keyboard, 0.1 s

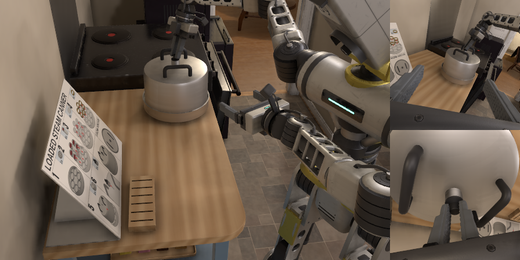R -65 670 1397, -25 94 -24, 69 0 -72, 15. L 120 564 907, -50 13 85, 86 -4 51, 94. Base. Camera 891, 0 59 81, 100 -1 0

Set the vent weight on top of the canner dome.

R> f2 x6
